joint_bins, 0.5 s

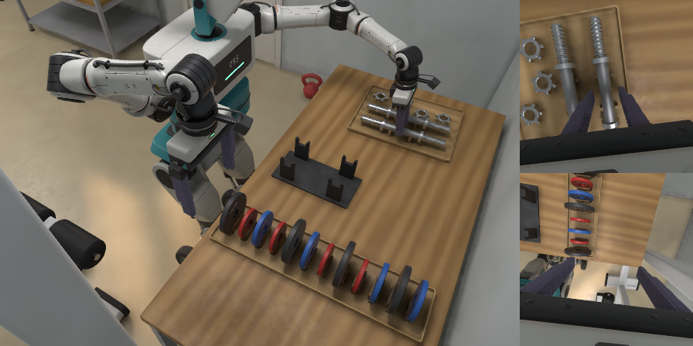R joints -5 136 18 80 135 -105 6, 377 -436 359, 0 0 -100, 0 -100 0, 128. L joints 92 38 -93 67 -93 80 -148, 622 288 49, 17 1 -99, 4 -100 0, 50. Torso joints 331. Base. Camera 730 -817 988, -34 55 -76, 86 51 -1

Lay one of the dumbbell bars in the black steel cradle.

128 128 128 128 128 128 128 255 122 125 127 123 126 122 126 100 128 128 128 128
